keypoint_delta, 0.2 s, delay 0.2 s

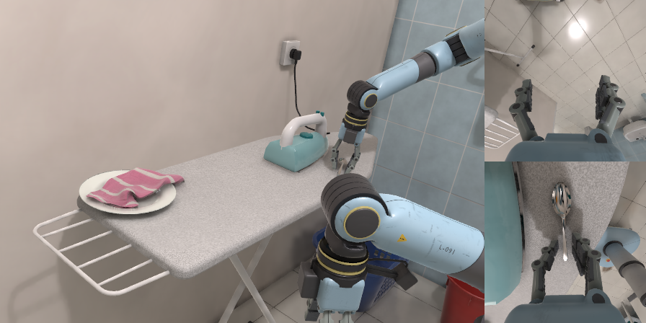R 361 531 1291, -3 99 11, 95 7 -32, 26. L 169 489 509, 1 100 0, 7 0 -100, 104. Camera 1426, 5 39 92, 99 -12 0

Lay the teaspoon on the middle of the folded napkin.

R500502500504500499496500502
